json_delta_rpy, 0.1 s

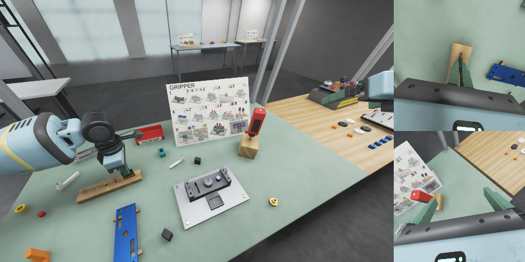R 517 -423 315, 71 -10 -70, -15 -99 0, 110. L 468 262 63, 0 0 -100, -91 -42 0, 5. Base. Head 0 40. Camera 191 0 488, 76 0 -64, 0 -100 0

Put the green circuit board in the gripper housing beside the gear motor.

{"left": {"position": {"x": -0.2, "y": 0.1, "z": 8.1}, "grip": 0.00}}
